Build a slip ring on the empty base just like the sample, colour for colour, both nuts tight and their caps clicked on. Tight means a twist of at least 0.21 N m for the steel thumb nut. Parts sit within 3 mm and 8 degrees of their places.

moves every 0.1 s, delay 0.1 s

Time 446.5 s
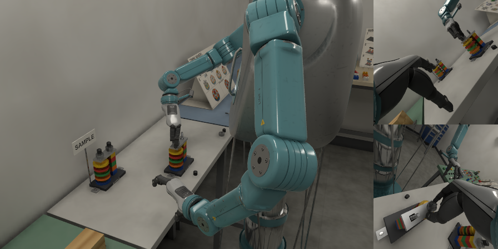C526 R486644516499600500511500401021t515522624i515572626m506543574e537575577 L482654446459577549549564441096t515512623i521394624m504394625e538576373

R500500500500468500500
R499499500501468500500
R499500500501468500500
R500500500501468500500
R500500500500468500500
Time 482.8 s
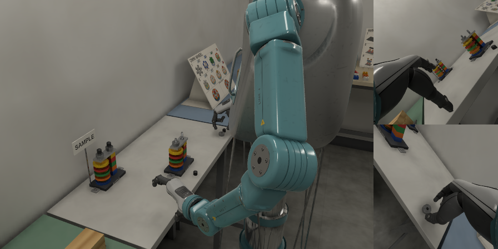C526 R536665587500600500400500510025t515519624i515575626m506543574e614568594 L482654446459577549549564441096t515512623i521394624m504394625e538576373

R499509499
R499510499500501500500
R500509498
R501507500
R501505500
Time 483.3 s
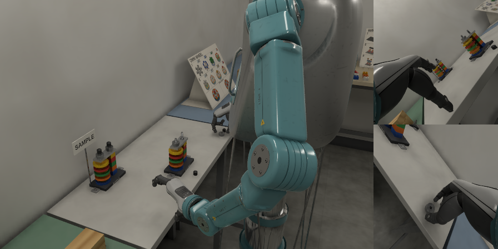C526 R536669587501600500401500511025t515519624i515575626m506543574e612571591 L482654446459577549549564441096t515512623i521394624m504394625e538576373

R500503501
hold
R499501500
hold
hold
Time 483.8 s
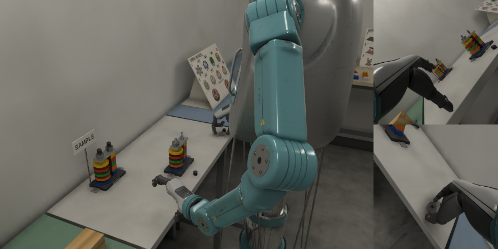C526 R536671587501600500401500511025t515519624i515575626m506543574e612572591 L482654446459577549549564441096t515512623i521394624m504394625e538576373

hold
Rt500505500i500494500
hold
Ri500494500
Rt500504500i500494500
Rt500504500i500494500
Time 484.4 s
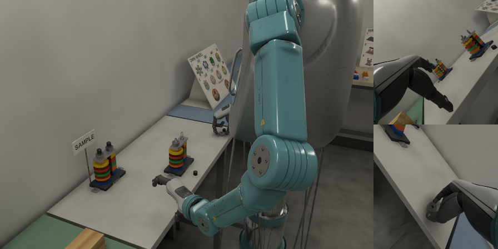C526 R536671587501600500401500511017t516524624i515569626m506543574e612572590 L482654446459577549549564441096t515512623i521394624m504394625e538576373

Rt500504500i500494500
Rt500504500i500498500
Rt500503499i501495498
Rt500507498i501491497m500500497
hold
